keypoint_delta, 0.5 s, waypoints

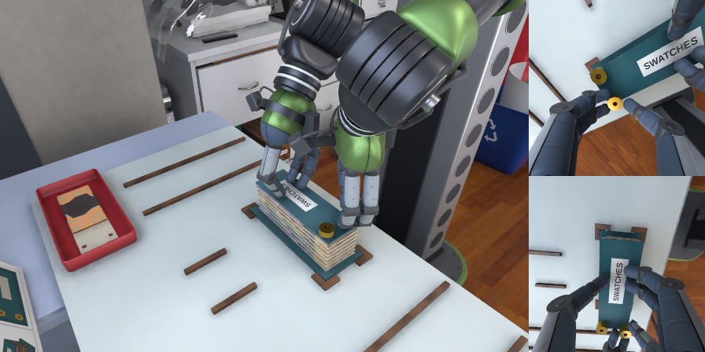R 26 351 449, 0 100 0, 69 0 72, 20, tips 0 -19 145, 12 18 146, -12 18 146. L 107 347 382, 0 100 -1, -3 1 100, 18, tips 0 18 146, 12 -18 147, -12 -16 147. Base. Camera 446, -2 60 80, 100 3 0

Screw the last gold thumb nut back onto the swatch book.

R499503500499499498505499505t500499501i500503501m500500501 L498500500488501502516501499t500502500i500498500m500497500 B500500500
